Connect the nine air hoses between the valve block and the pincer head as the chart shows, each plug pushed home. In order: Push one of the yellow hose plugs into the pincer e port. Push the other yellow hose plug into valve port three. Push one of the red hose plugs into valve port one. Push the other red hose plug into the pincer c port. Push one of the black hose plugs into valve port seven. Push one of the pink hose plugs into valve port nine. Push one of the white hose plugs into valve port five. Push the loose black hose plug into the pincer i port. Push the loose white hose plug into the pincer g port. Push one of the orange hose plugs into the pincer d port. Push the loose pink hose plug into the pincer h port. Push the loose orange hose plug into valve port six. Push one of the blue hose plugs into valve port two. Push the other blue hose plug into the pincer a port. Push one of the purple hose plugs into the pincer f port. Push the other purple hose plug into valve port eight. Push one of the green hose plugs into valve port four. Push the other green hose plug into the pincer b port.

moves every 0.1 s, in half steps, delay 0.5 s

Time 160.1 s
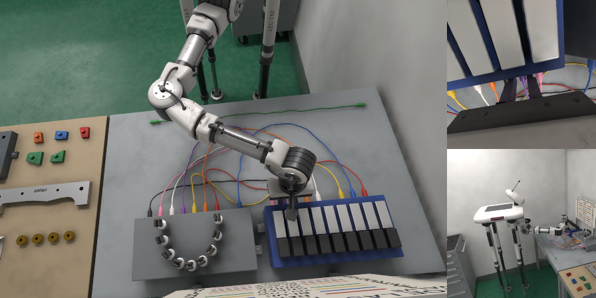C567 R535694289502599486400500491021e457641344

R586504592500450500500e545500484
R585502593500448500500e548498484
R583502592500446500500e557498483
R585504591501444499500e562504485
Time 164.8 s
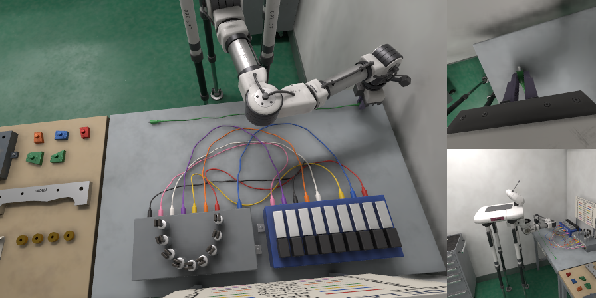C567 R610703374514599501505500400012e517646341

R444502411499558501500e442498496
R445502412499558501500e446498497
R445500412500558500500e449498500
R444500411500558500500e448498502
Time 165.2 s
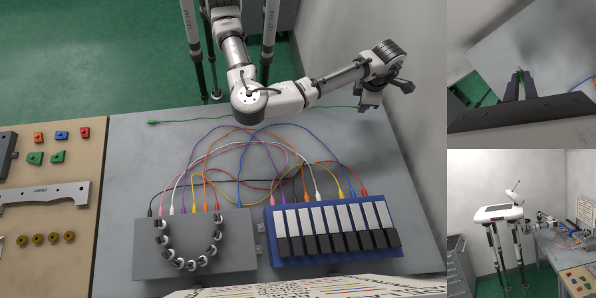C567 R601691361514599496473500404012e507640338

R442500409500556500500e456498502
R441506408500556500500e457504504
R440504401500556500500e463502504
R444506397499554501500e476500503
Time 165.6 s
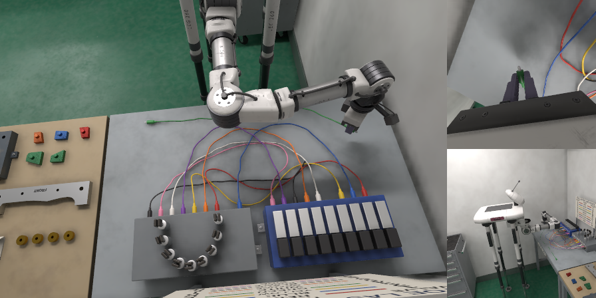C567 R589691342511599491436500423012e493640337

R460518402499546501500e493506501
R477520413499534501500e510506499
R492520434500518500500e517506498
R499518455e513506499
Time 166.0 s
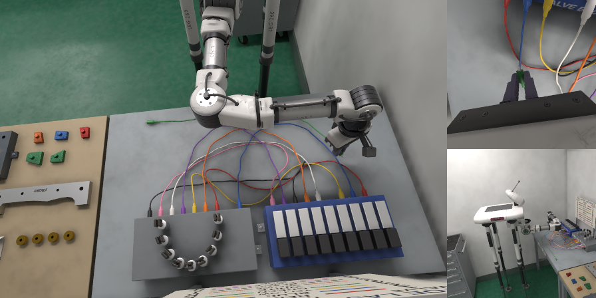C567 R577692323506599488410500456012e483640338

R501510475
R503504489
hold
hold
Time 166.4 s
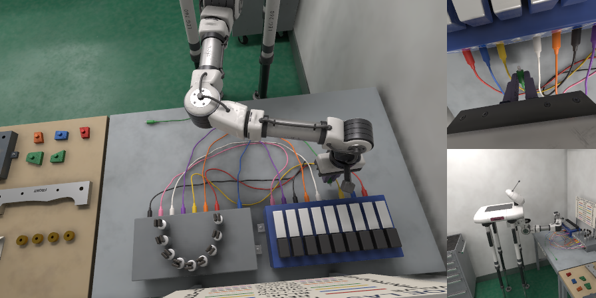C567 R568694302501599487401500489012e481641338

hold
hold
R500500494
R499500487
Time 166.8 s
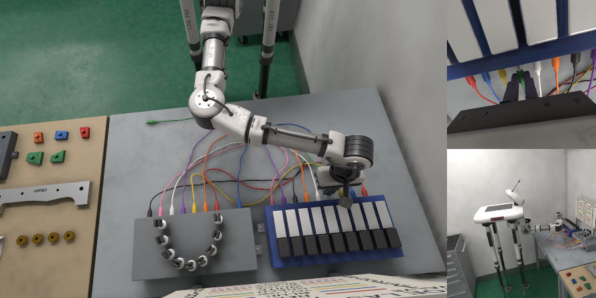C567 R567697296501599487400500491012e483641338

R501500483
R502500482
R504500483
R502500482
R502500479
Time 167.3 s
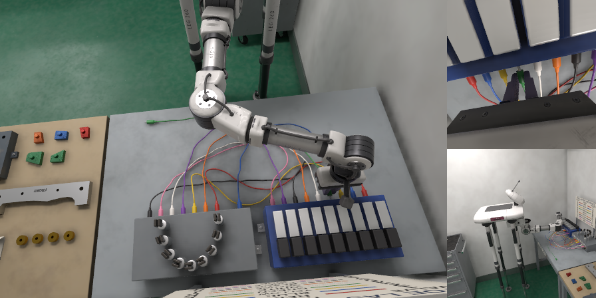C567 R568697295501599486400500491012e483641338

R503500476496500498500
hold
hold
R502500493
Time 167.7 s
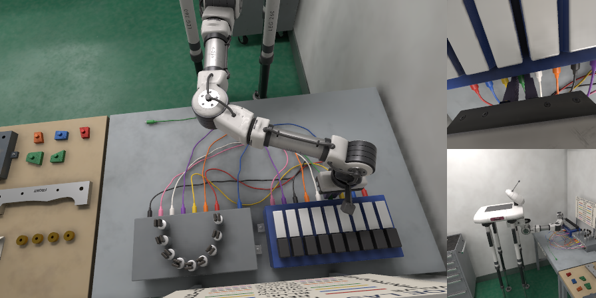C567 R568696292501599487400500491012e485642337

R500500500
R499500501
hold
hold
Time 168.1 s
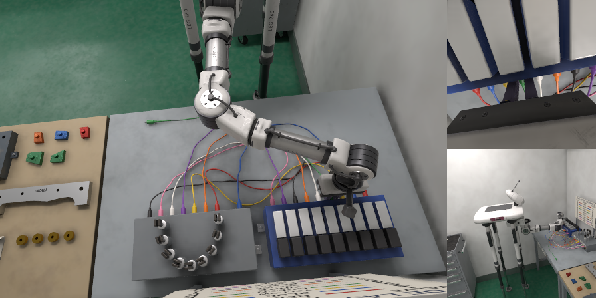C567 R568697291501599488400500491012e486642337

R500498500500500500514
R500498500500500500509
hold
hold
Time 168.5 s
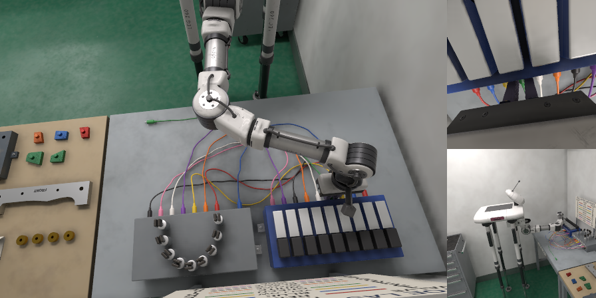C567 R568697291501599486400500491012e485642337

R499500501
hold
R500492506
R501474513
R487454525500504500500
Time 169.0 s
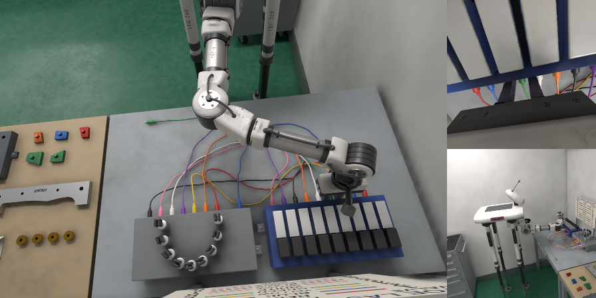C567 R568696291502599486400500491025e485642337

R464442538500510500500
R435450548501516501500e430474509
R410472552501524501500
R394494553500528500500
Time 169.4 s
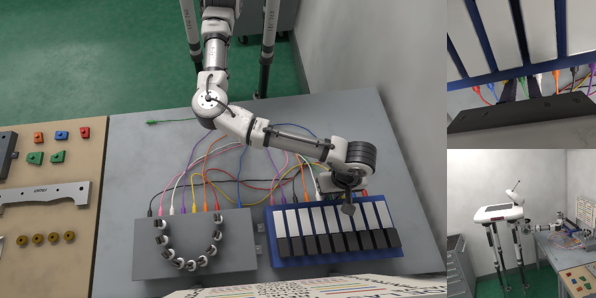C567 R568695292501599486400500491021e485642337

R388502553500532500500
R388506553501534501500e399506540
R388506553501536501500e404506546
R388504553501536501500e405506553
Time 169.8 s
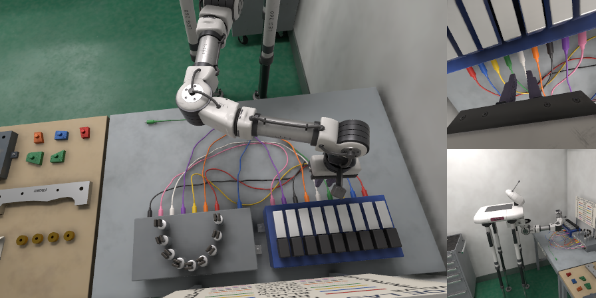C567 R558685300500599486400500500021e476637338

R388504553501538501500e402476562
R387502551501540501500e407466568
R386500552501540501500e409482575
R386500552500540500500e414498586
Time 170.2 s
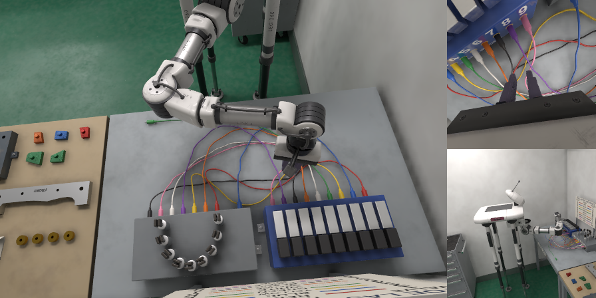C567 R535685311497599485403500523021e454639345

R386504552500542500500e418502594
R386504552501542501500e423492602
R387502551501540501500e432464610
R388502553501540501500e439466615
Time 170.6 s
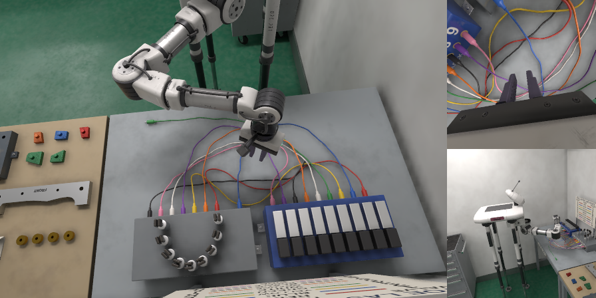C567 R512685322492599487413500549021e434636358

R388502553501540501500e447486621
R390502551500538500500e457500625
R390504551500538500500
R390500551500536503500
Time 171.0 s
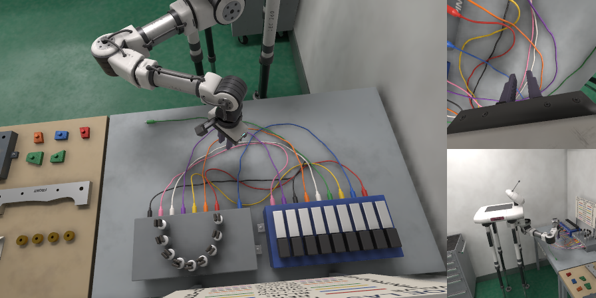C567 R488686333488599489431500572021e416635378

R390504551500534503500
R389506550500534503500e496500617
R389506550500532500500e504502615
R400512547500528500500e509506602
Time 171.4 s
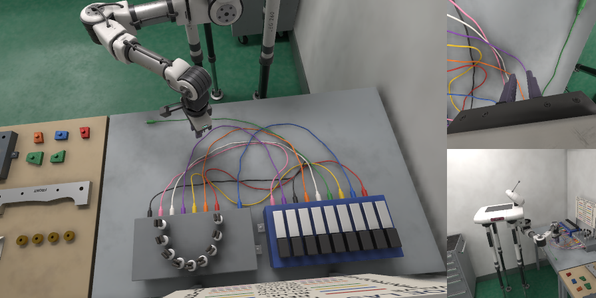C567 R465686344486599493454500589021e405631404

R414526543500522500500e513514580
R433532531501516501500
R454530520500510503500
R475522512
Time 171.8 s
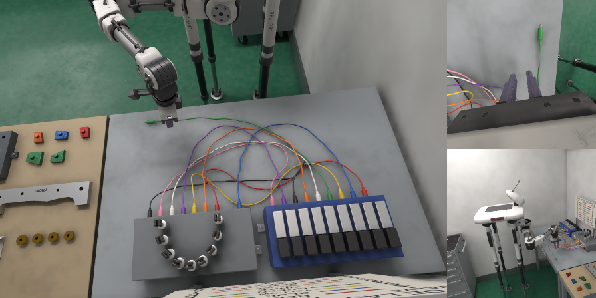C567 R441687355483599496478500597021e402633430

R488512505
hold
R499502501
hold
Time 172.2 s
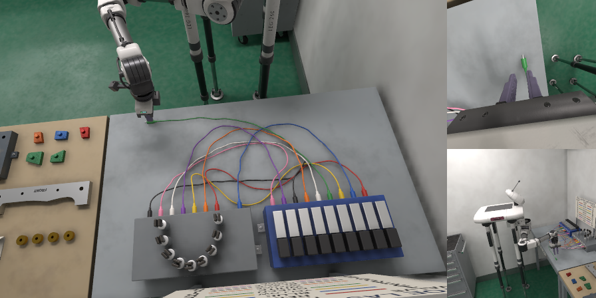C567 R425692363483599499492500600021e404635448

hold
hold
R500512500
R497524500500502500500
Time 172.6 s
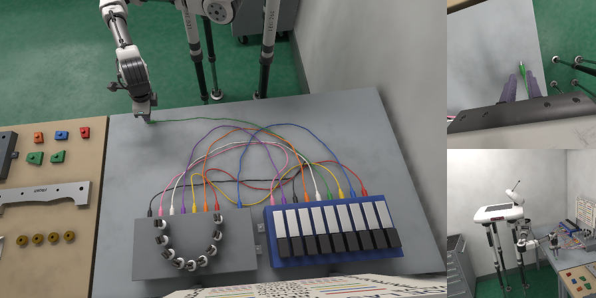C567 R422695364482598499493500600021e405637451

R497536500500504500500
R499542501
R500540500500502500500
R500532500
R500520500
R500508500
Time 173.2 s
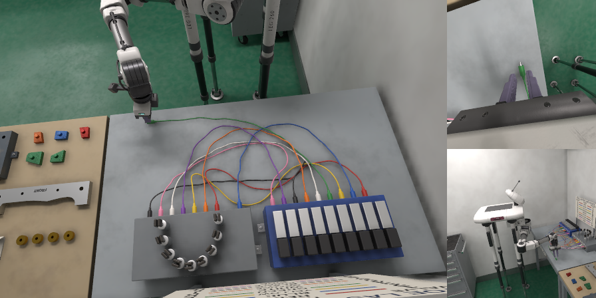C567 R422697364482598499494500600021e405638451

hold
R500504500500500500478
hold
hold
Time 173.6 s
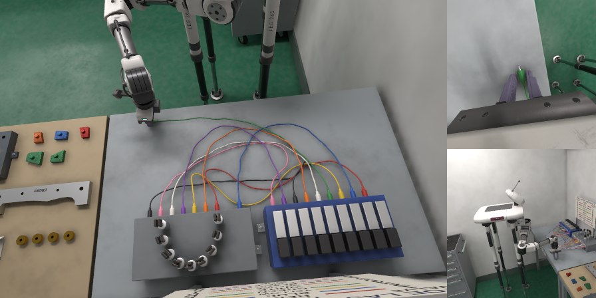C567 R422705364483598499495500600021e405643451

hold
hold
hold
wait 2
R503484497500498500500
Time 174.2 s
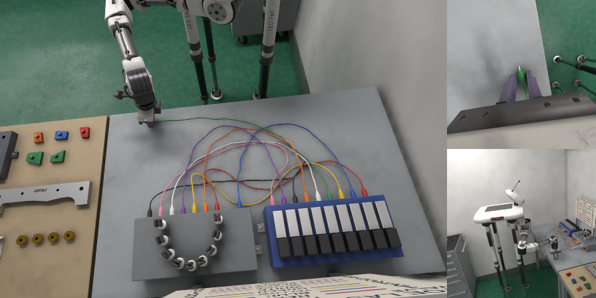C567 R422706364482598499495500600017e405643451

R507462493500494500500
R521436481500482500500
R538428468500470500500
R559444446500460500500e487468429
R576468429500454500500e485476406
R586486419501448499500e488488389
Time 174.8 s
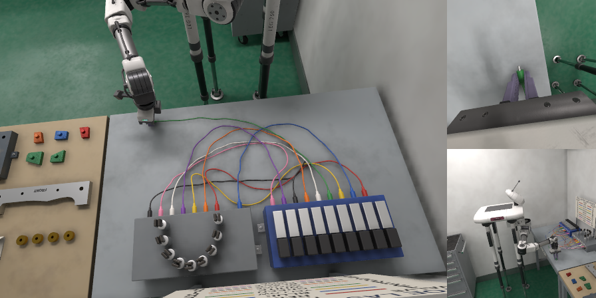C567 R422705364483598499495500600013e405643451

R589496419501446499500e496498388
R586502422499444499500e504500394
R583504425497444500500
R580502427499444499500
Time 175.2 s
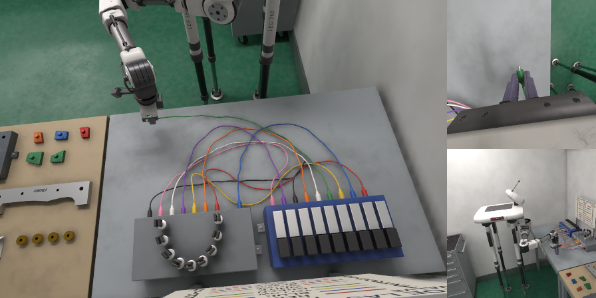C567 R429692357483598495476500597013e403637443

R581502429500444500500
R583502428500446500500e527498402
R583502425500446500500e533496403
R586500422499444499500e540498404
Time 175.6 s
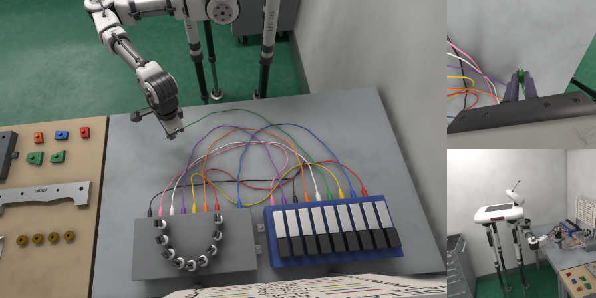C567 R448690340486599490441499580012e402635419

R589502419499446499500
R588504415499450499500
R579508415497454500500
R559514417497462500500e552508432
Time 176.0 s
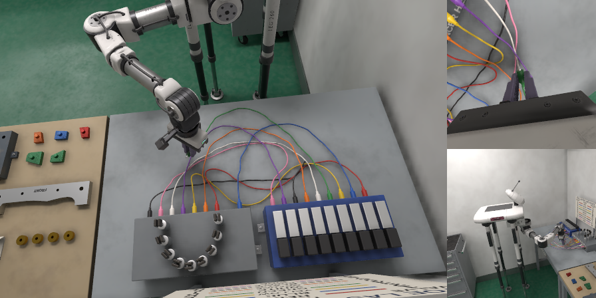C567 R465691325491599486413499550012e407635398

R538520423499472501500e547506444
R519520437500486500500e536506459
R508516455499496499500
R500508476
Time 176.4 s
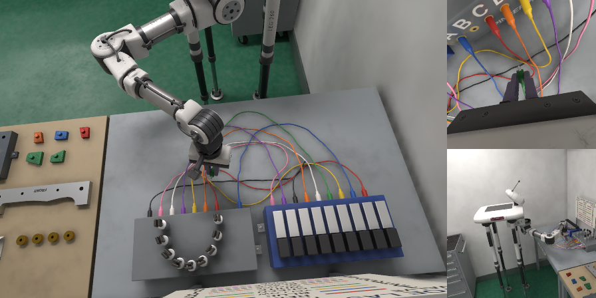C567 R483691308498599484401500513013e417636377

R499502490
hold
R499502499
hold
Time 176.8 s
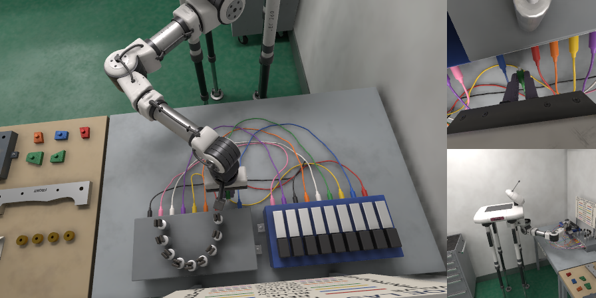C567 R493695292501599483400500492013e427638365

hold
R497500494
R496502487
R499502484
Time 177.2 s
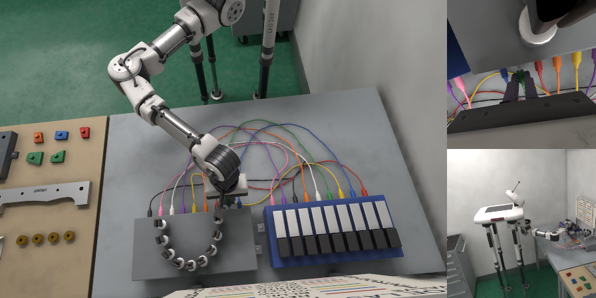C567 R493696289502598483400500492013e428639363

R499500484
R501498483
R501500480
R500500479
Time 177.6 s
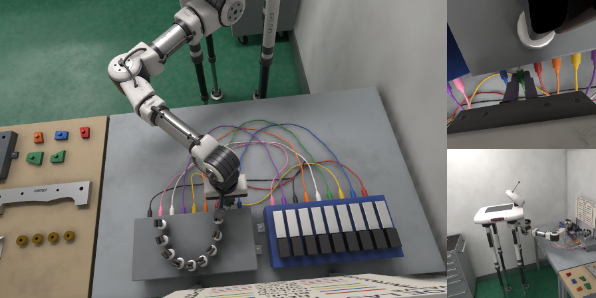C567 R493696288502598483400500492013e429639363

R498500477
R499500482
R499500484
R498500491
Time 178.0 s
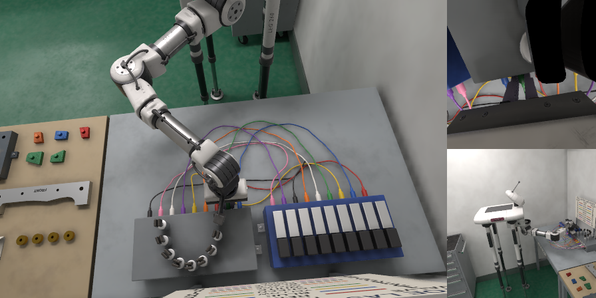C567 R493697286502599484400500492013e430639362

R497500500
hold
R497500500
hold
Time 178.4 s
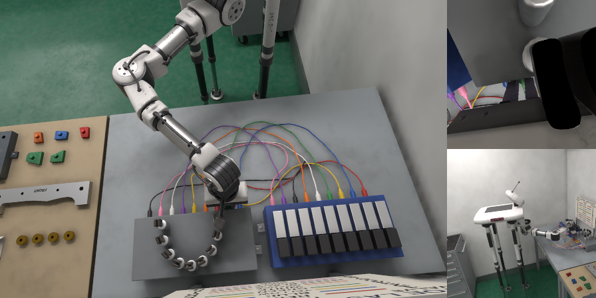C567 R493696284501599485400500492013e432639360

hold
R497500500500500500515
R497500500500500500509
hold
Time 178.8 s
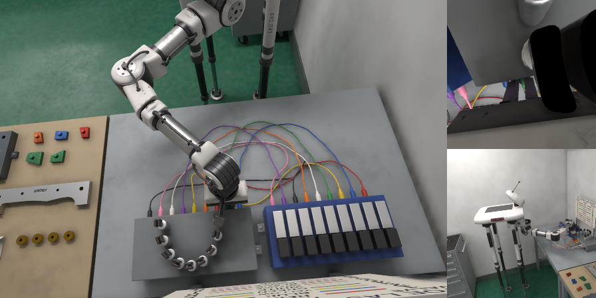C567 R493697284502599483400500492012e431639361

hold
R501490504
R499472511
R497446527499500501540
R496424544500500500540e479454522
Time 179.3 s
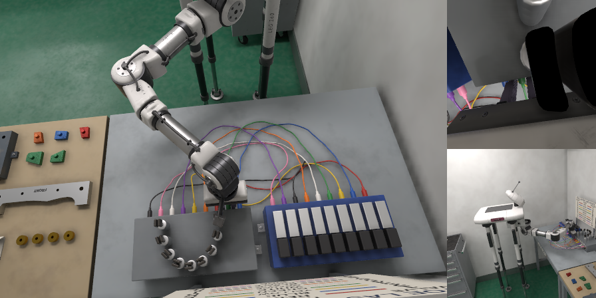C567 R492697284502599483400501492026e431640361

R494412562500500500540e470444535
R492412577501500501540
R492422583501500501540
R493430576501500499540
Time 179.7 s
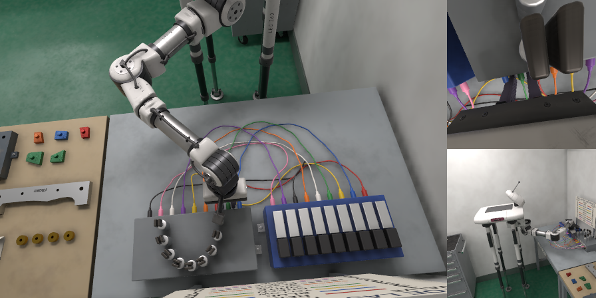C567 R492693286502598483400500492022e430639362

R494446562501500499537
R496464544e486478523
R499480525
hold
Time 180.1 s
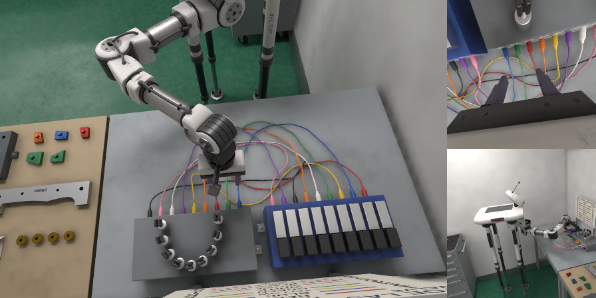C567 R491675300501598482400499492066e424629369

hold
R500500500
hold
hold
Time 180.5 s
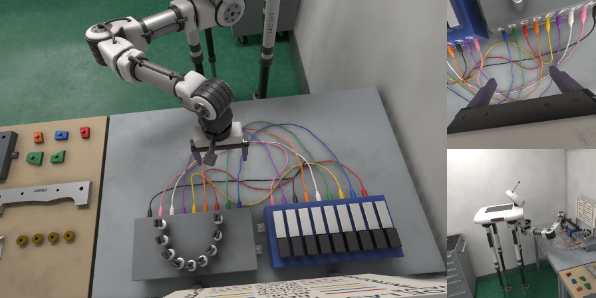C567 R490665311501598482400500492110e419623376

hold
hold
hold
hold
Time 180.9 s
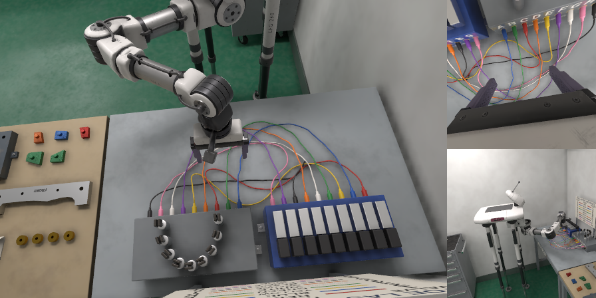C567 R490664312502598483400500492110e419623377

hold
hold
hold
hold
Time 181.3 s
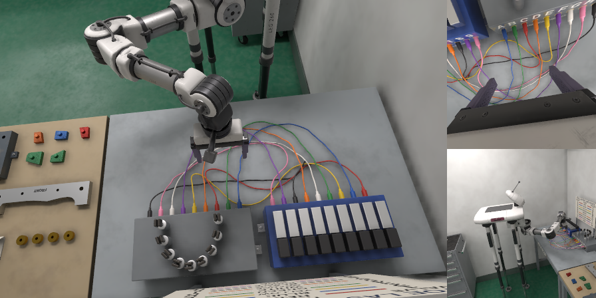C567 R490664312502598483400500492110e419623377

hold
hold
hold
hold
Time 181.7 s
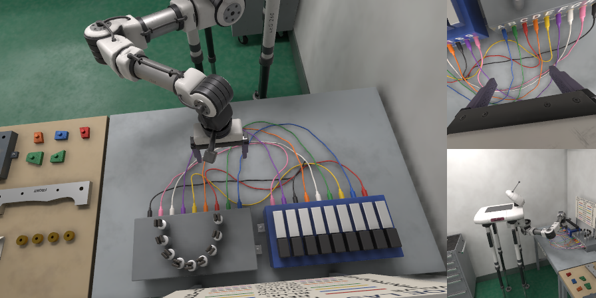C567 R490664312502598483400500492110e419623377

done
